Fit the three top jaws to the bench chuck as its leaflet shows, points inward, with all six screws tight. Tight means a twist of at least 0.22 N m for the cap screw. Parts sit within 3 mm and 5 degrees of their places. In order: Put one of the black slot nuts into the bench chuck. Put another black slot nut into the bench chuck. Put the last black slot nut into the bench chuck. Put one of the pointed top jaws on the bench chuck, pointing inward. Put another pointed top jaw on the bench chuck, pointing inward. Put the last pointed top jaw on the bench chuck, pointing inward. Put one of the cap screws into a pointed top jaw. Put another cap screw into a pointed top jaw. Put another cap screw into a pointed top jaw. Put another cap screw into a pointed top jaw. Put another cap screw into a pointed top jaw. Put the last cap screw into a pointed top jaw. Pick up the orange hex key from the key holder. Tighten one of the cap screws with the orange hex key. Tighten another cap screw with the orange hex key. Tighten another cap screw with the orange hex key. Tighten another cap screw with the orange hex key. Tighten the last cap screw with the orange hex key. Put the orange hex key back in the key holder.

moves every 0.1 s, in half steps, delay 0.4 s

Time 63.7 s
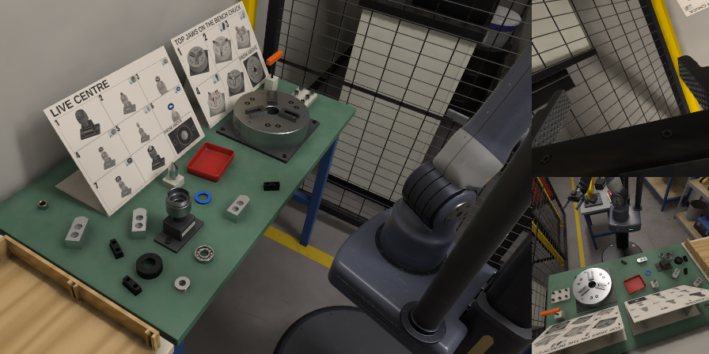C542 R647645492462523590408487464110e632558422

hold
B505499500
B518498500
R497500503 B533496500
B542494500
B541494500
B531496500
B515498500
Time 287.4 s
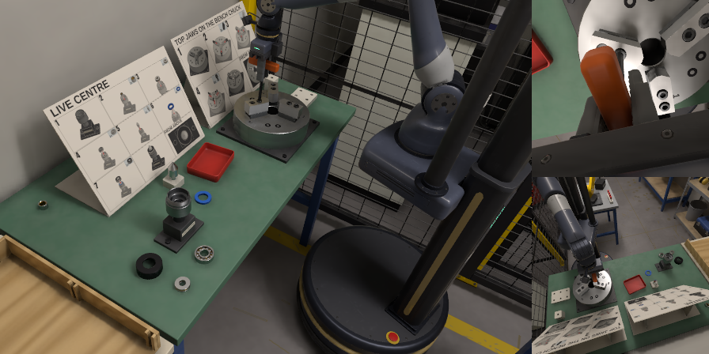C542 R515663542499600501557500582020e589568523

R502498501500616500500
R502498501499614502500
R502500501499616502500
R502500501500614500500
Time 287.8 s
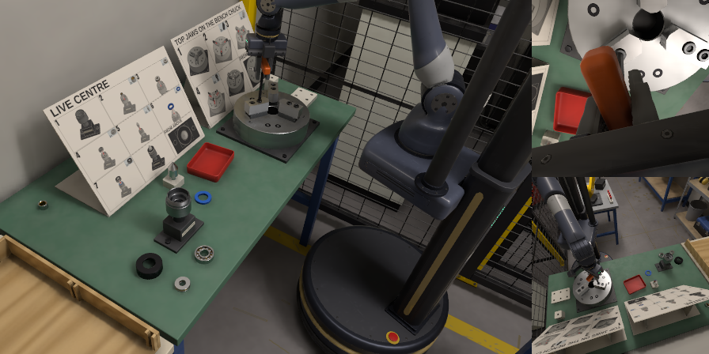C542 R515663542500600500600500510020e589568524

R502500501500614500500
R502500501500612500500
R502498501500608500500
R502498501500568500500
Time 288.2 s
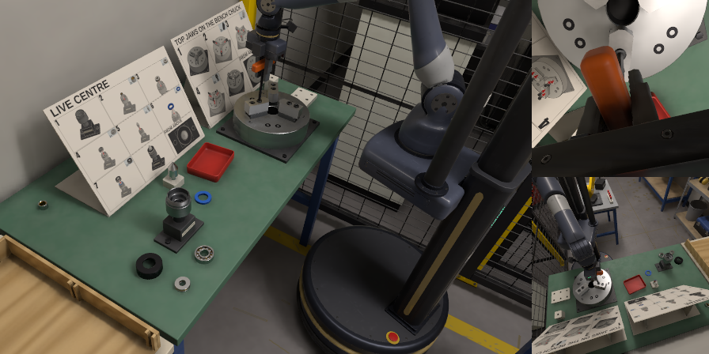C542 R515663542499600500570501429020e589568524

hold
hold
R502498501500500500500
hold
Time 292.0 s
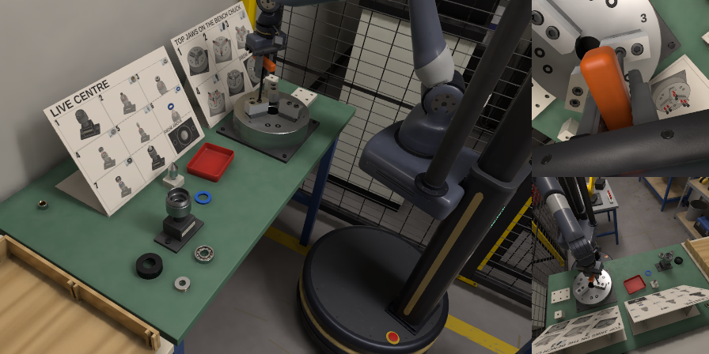C542 R515661543500600500418500443020e589568524

R502506501500508500500
R502508501500518500500
R504504501500556500500
R504500499500594500500
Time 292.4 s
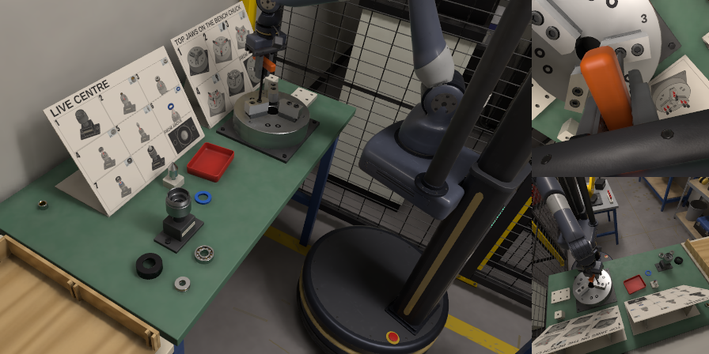C542 R515661543500600500418500443020e589568524

R504500499500610500500
R504500499500616500500
R504500499498616499500
R504500499498616499500
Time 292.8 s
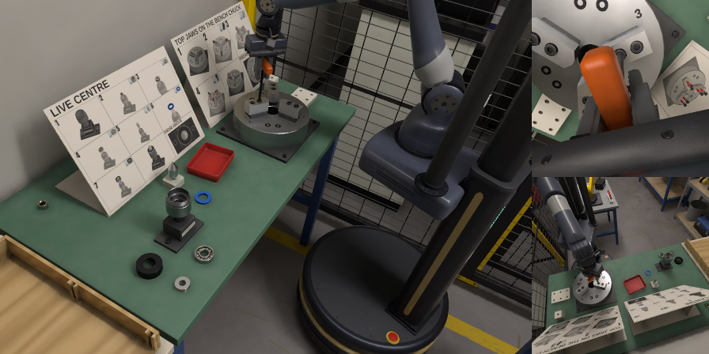C542 R515663543499600500404499471020e589568524

R503500499498616499500
R503500499498616499500
R503500499498614499500
R503500499500616500500
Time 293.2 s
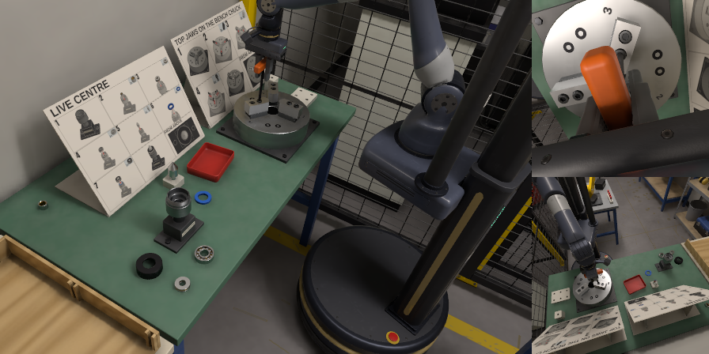C542 R515663543499600500417499555020e589568524

R503500499500614500500
R503500499498618499500
R503498499498616499500
R503498499500614500500
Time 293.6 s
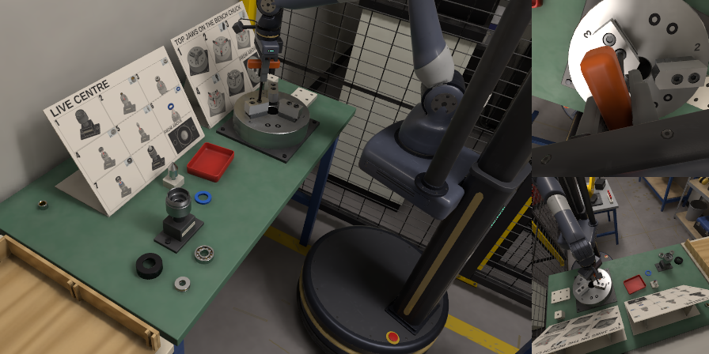C542 R515663543500600500490500599020e589568524

R503498499500616500500
R502498501499616502500
R502498501499616502500
R502498501500616500500
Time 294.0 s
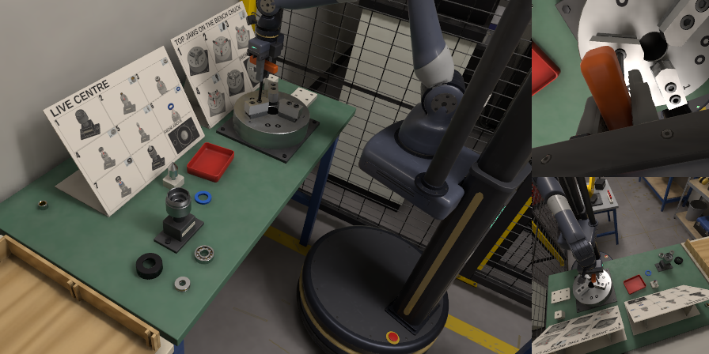C542 R515663542500600500571500570020e589568524

R502498501500616500500
R502498501500614500500
R502498501499618502500
R502500501500616500500
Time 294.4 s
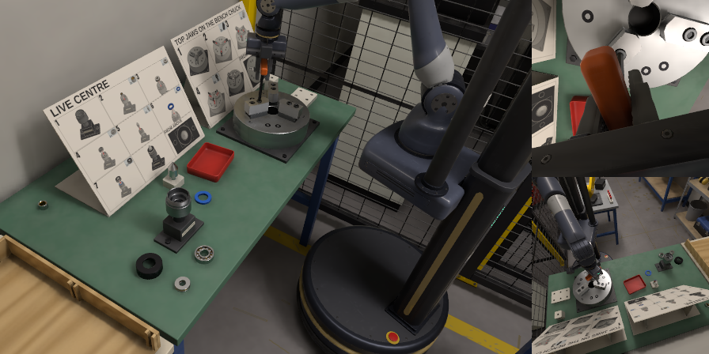C542 R515663542499600500599501489020e589568523

R502500501500616500500
R502498501500606500500
R504498501499568502500
hold
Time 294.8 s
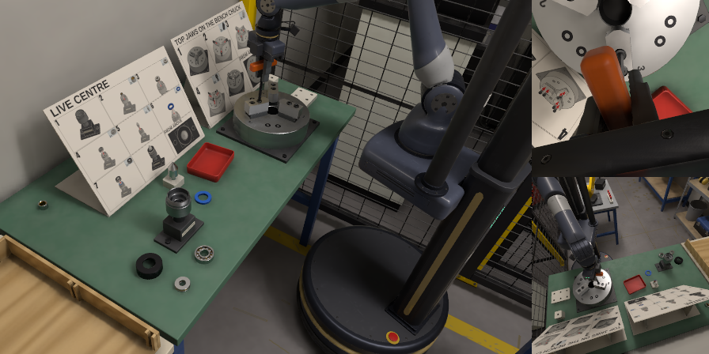C542 R515663542499600500555501416020e589568524

R502498501500504500500
hold
hold
R502490501500484500500
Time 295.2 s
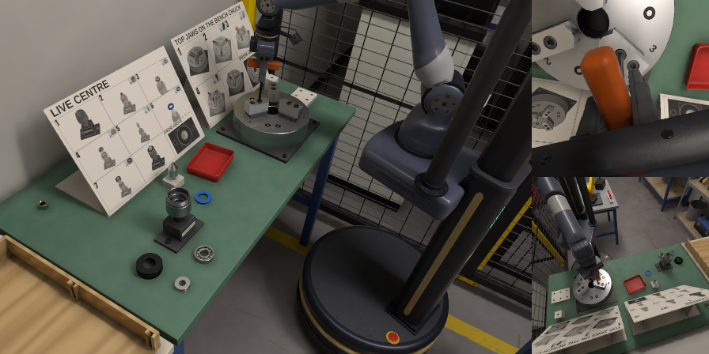C542 R515663542499600500495500400020e589568524

R502484501500464500500
R504486499500430500500
R504496499500402500500
R503498499499388502500
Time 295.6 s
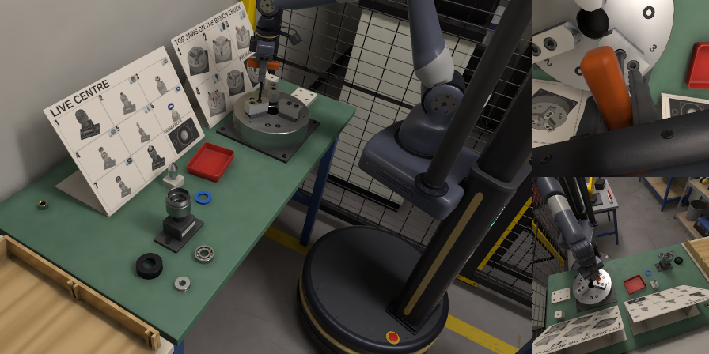C542 R514663542499600500497500400020e588569524

R502498501499386502500
R504498501500386500500
R504498499500388500500
R504498499500388500500
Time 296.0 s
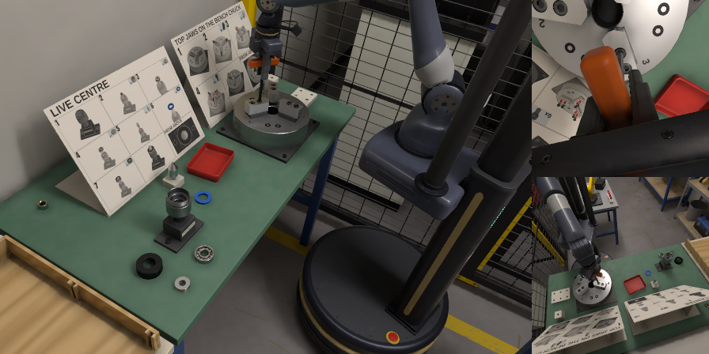C542 R515661542500600500553500415020e589568523

R504498501500386500500
R504498501500384500500
R502498501500388500500
R504496501500386500500
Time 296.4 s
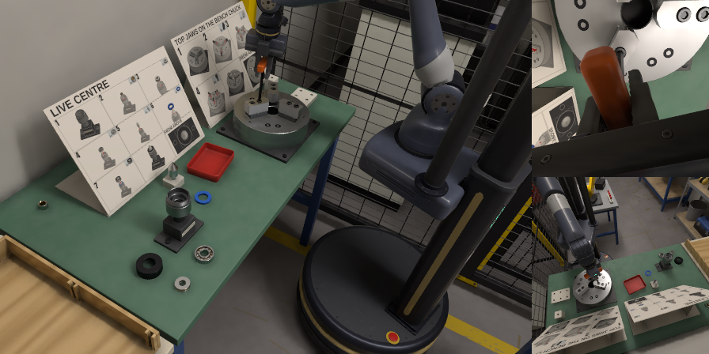C542 R515661542499600500599501485020e589568523

R504498501500388500500
R504498501500388500500
R502498501500386500500
R502498501499384502500
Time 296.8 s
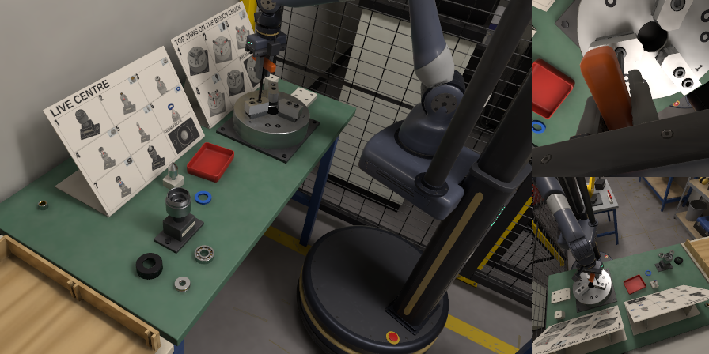C542 R515661542500600500574500567020e589568523

R502498501499384502500
R504498501502388501500
R504498501502388501500
R502498501500386500500
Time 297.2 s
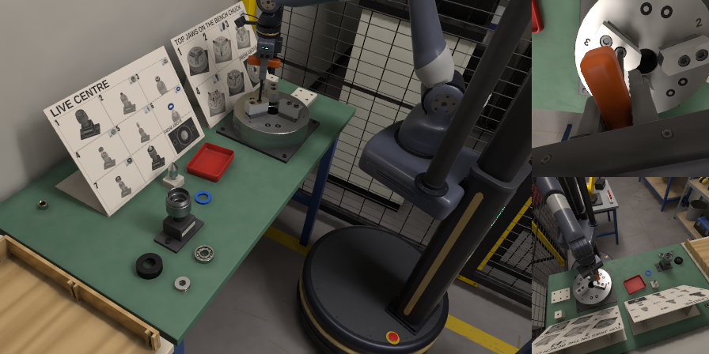C542 R515661542500600500496500600020e589568524

R501496503500388500500
R502498501500386500500
R502498501500384500500
R502498501500384500500
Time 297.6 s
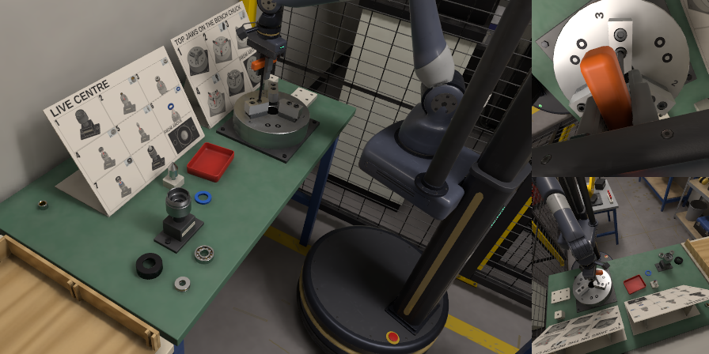C542 R515661543499600500421499561020e589568523

R502498501499392502500
R502498501499434502500
R502498501500478500500
hold
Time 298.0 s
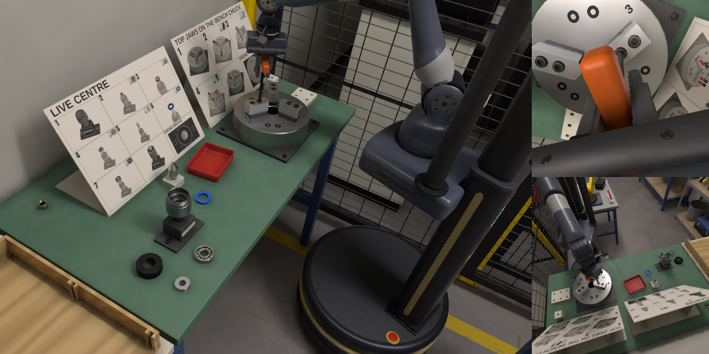C542 R515661543500600500402500480020e589568524

hold
R503498499500502500500
R502502501500506500500
R502506501500508500500
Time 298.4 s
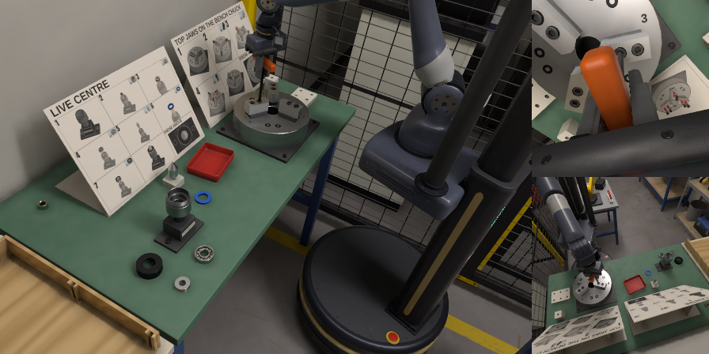C542 R515661543500600500418500442020e589568524

R504508501499516502500
R504504501499554502500
R504500501500596500500
R503500499500614500500
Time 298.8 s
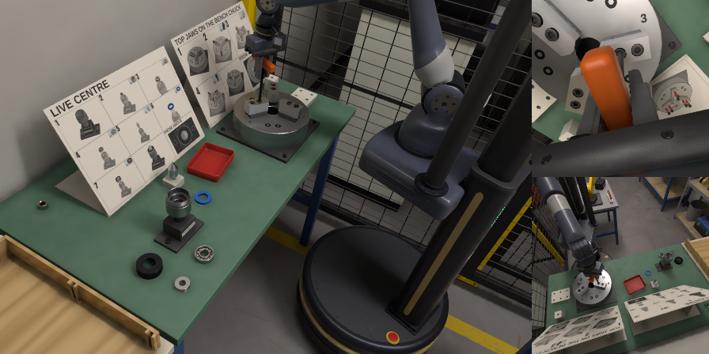C542 R514662543500600500417500445020e589568524

R504500499500614500500
R504500499500614500500
R502500501498616499500
R502500501498614499500
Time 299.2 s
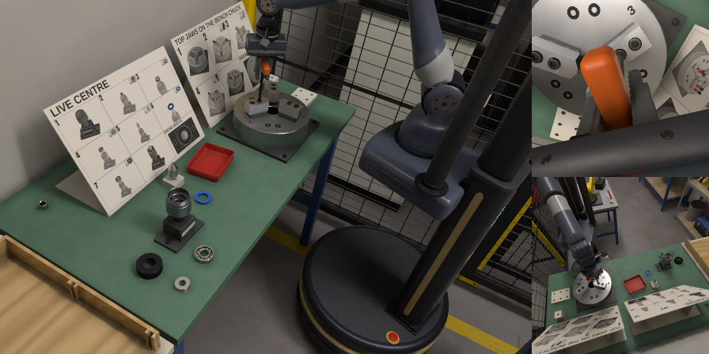C542 R515663543499600500400499493020e589568524

R503500499500614500500
R503500499500616500500
R503500499500618500500
R503500499500618500500
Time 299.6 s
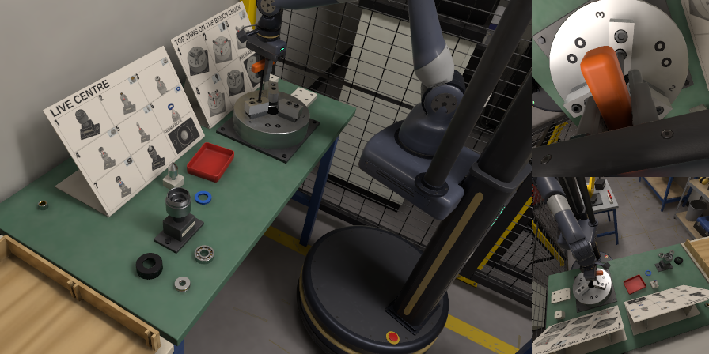C542 R515663543500600500431500572020e589568524

R503500499500616500500
R502500501497616501500
R502500501497616501500
R503500499500616500500
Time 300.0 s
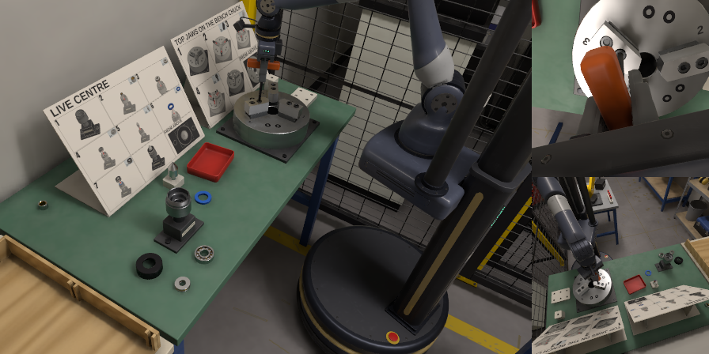C542 R515663542500600501512499599020e588568524

R503500499500614500500
R502498501500614500500
R502498501500618500500
R502498501500618500500
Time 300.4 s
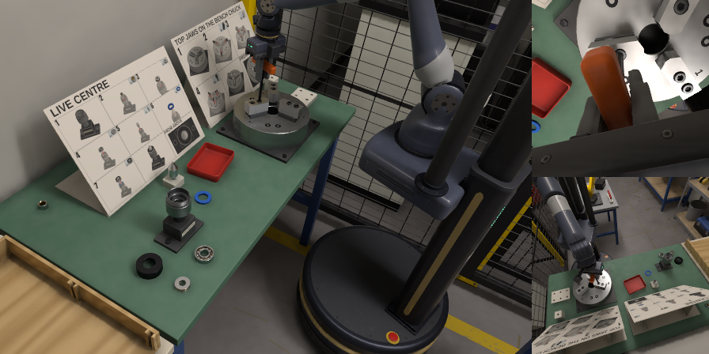C542 R515663542500600500585500553020e588569524

R502498501499614502500
R502498501499616502500
R502498501500616500500
R502498501500614500500
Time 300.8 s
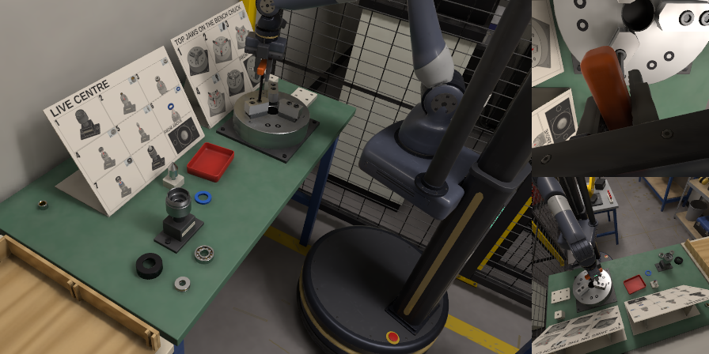C542 R515663542500600500595500468020e588569524

R502498501500606500500
R502498501500566500500
hold
hold
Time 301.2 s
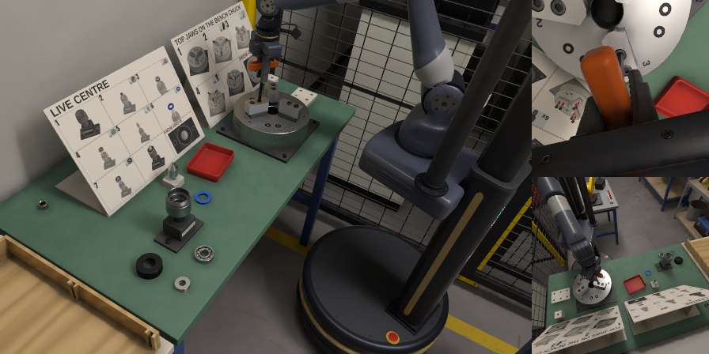C542 R515663542499600500535500406020e588569524

R502498501499500502500
hold
hold
hold
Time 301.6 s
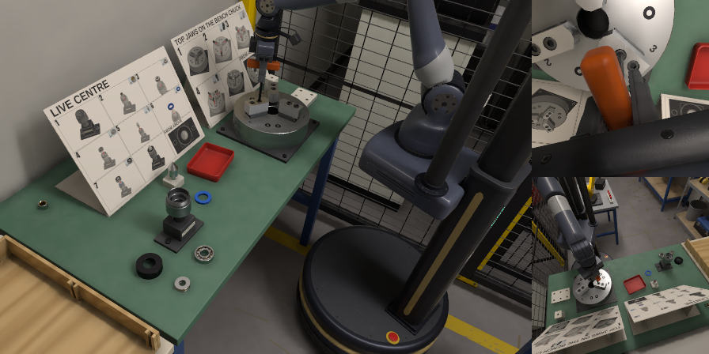C542 R514663542500600500496500400020e588569524

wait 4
R500492500500486500500
R501484498500464500500
R503486499499430502500
R504494499499402502500
R504498501500390500500
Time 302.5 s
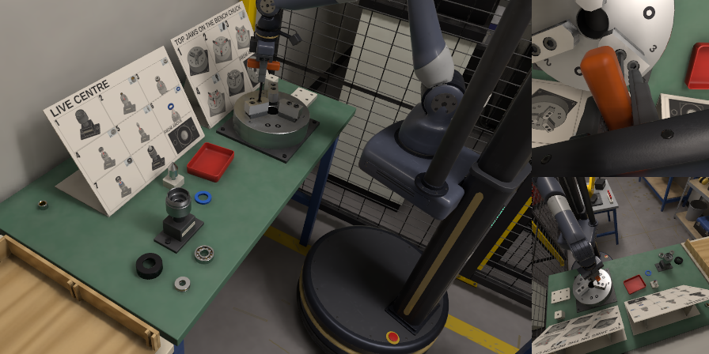C542 R514663542499600500496500400020e588569524

R503498499500386500500
R504498499500386500500
R504498499500386500500
R504498501500384500500
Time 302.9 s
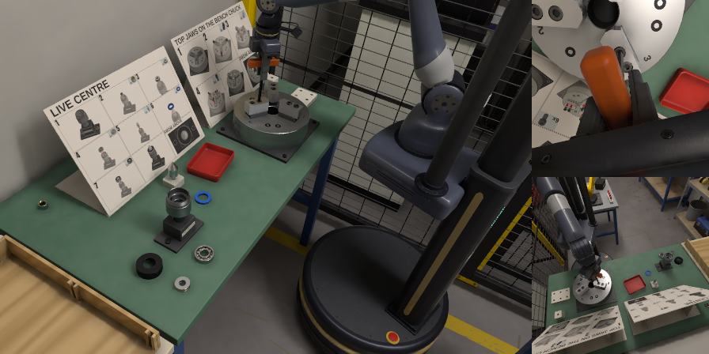C542 R514662542499600500544500410020e589568523

R504498501500386500500
R504498501500388500500
R504498501500386500500
R504498501500386500500
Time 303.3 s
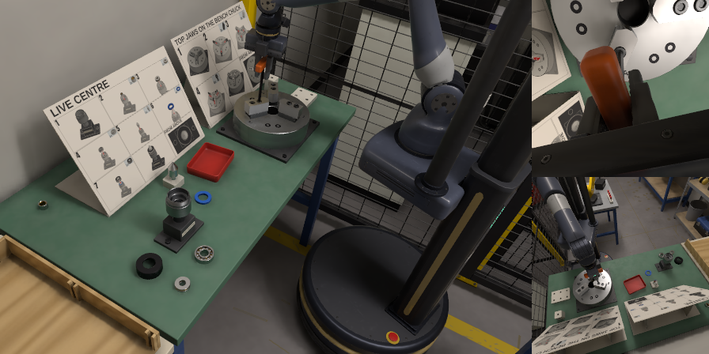C542 R515662542499600500597501476020e589568523

R502498501500386500500
R502498501500386500500
R502498501500386500500
R504498501500386500500
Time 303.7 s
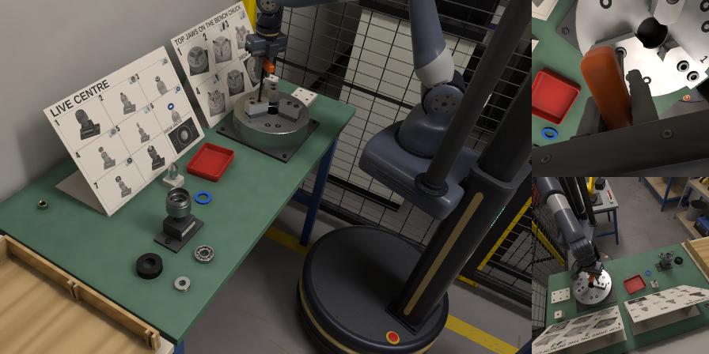C542 R515662542500600500581500559020e589568523

R504498501500384500500
R502498501500384500500
R501498503500386500500
R502498501499386502500
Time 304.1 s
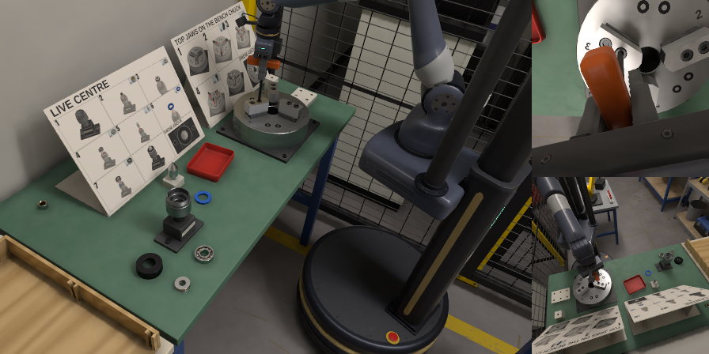C542 R515662542500600500508500600020e589568523

R502498501499386502500
R502496501500384500500
R502498501500386500500
R502498501500386500500
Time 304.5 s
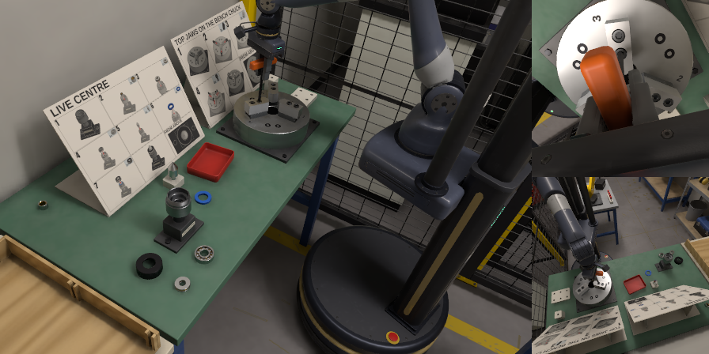C542 R515662542500600500428500569020e589568523

R502498501499394502500
R502498501499434502500
R504498501502476501500
hold
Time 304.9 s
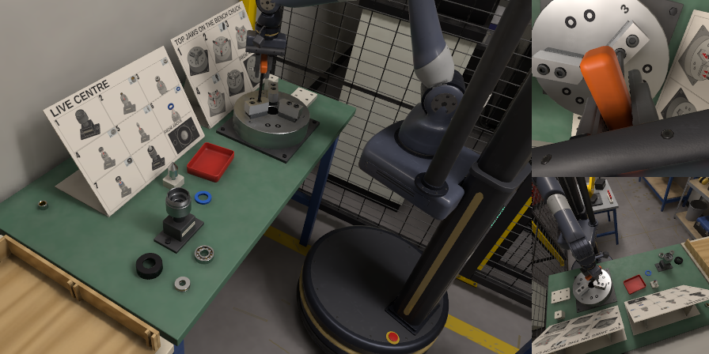C542 R514662542500600500401500489020e589568524

R503496499500500500500
hold
R502498501
R502500501500502500500
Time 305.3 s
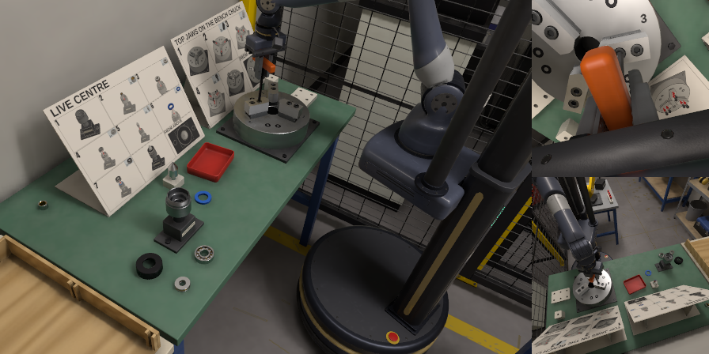C542 R514662543499600501419500442020e589568524

R502502501500506500500
R504506501499508502500
R504508501499518502500
R502506501500556500500
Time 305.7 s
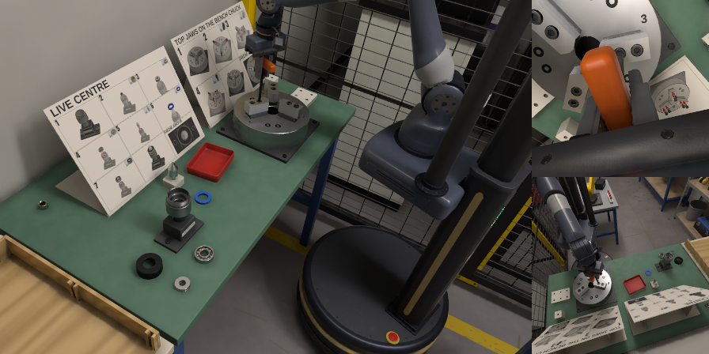C542 R514662542499600501419500442020e589568523

R502502501498594499500
R502500501499612502500
R503500499499614502500
R503500499500614500500
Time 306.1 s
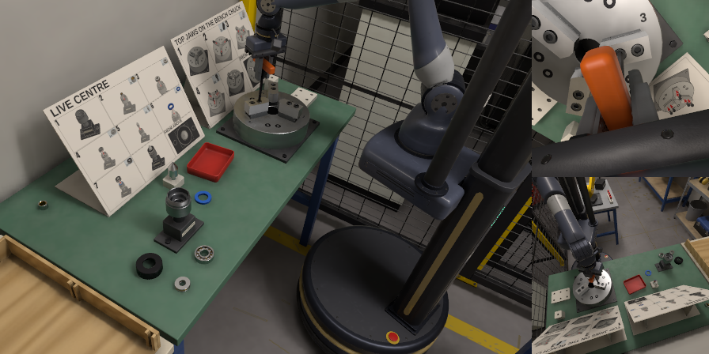C542 R515663543499600500414499449020e589568524

R502500501500618500500
R502500501499616502500
R503500499499614502500
R503500499499616502500
